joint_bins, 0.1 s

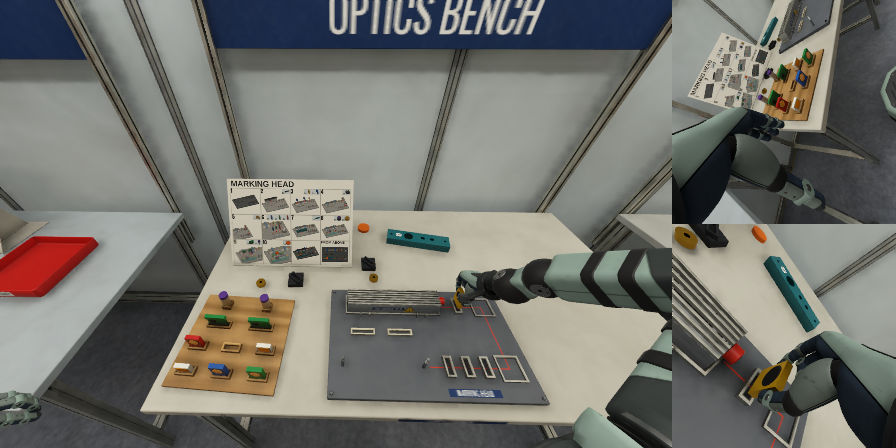R joints 154 56 -18 114 12 16 -43, 434 -454 76, -2 0 -100, 96 -27 -2, 20, tips 13 16 104, 13 59 105, 5 38 53, -8 36 47. L joints 86 102 108 96 83 -34 -144, 320 476 181, 0 0 -100, -57 82 0, 81, tips 13 10 103, 18 -89 104, 3 -89 105, -11 -90 102. Torso joints 778. Base. Head -13 40. Camera 135 -19 671, 74 -18 -65, -23 -97 0

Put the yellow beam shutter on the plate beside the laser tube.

126 129 128 128 127 130 127 14 128 128 128 128 128 128 128 128 128 128 128 128 128 128 128 128 128 128 128 255 128 128 128 128 128 128 128 128 128 128 128 128 128 128 128 128 128 128
